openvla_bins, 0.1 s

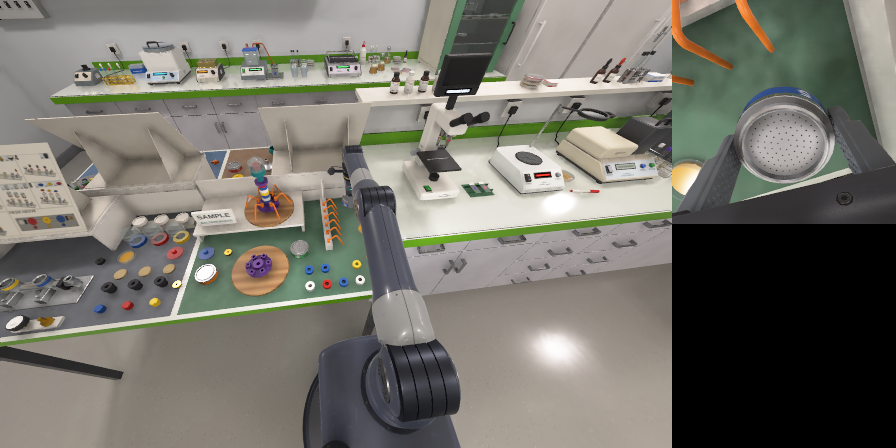R 61 -112 1007, 0 66 75, -5 -75 66, 71. Base. Head -6 49. Camera 751, 0 -66 -76

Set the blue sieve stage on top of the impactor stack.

129 122 119 128 129 129 149 128 128 128 128 128
